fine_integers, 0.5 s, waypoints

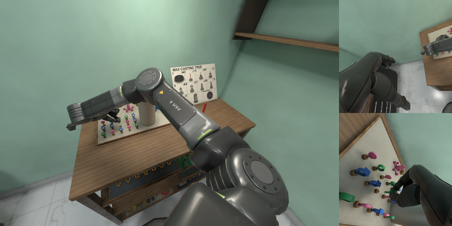R 606 -247 70, -23 -53 -82, 87 -49 7, 0, tips 15 39 124, 17 51 125, 6 43 67, -10 41 59, -21 40 54. L 368 50 510, 0 1 -100, -100 0 0, 96, tips 15 12 123, 21 -106 124, 4 -106 125, -13 -107 122, -28 -104 102. Head -49 37. Camera 97 -67 530, 47 -60 -64, -75 -66 6
60646,-24659,6995,23403,13351,-6859,0,1525,3923,12418,1667,5114,12535,608,4341,6661,-955,4087,5918,-2125,4004,5360,36750,5048,50996,-22193,22230,108,9600,1532,1199,12310,2107,-10568,12423,397,-10621,12529,-1254,-10689,12155,-2814,-10437,10222,-8537,6389

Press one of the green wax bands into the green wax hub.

53276,-26961,10506,23249,13599,-6728,0,1524,4723,12118,1766,4314,12235,607,4441,6535,-1030,4255,5744,-2109,4060,5339,36731,5033,51011,-22195,22218,100,9600,1534,1198,12311,2107,-10568,12423,397,-10621,12529,-1254,-10689,12155,-2814,-10437,10222,-8531,6387
